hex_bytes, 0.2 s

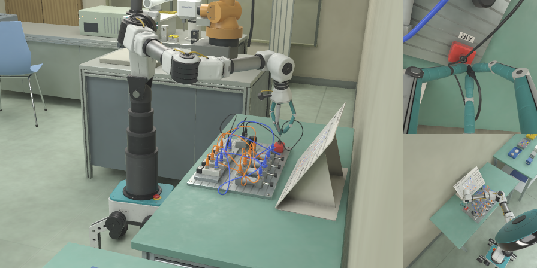R 343 692 1873, 11 97 20, 41 -23 88, 9, tips 0 -12 199, 10 5 199, -9 4 200. Base. Camera 787, 1 36 93, 100 -3 0

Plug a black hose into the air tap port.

80A7F7805800800800FFF800800800800800800800800800800800800
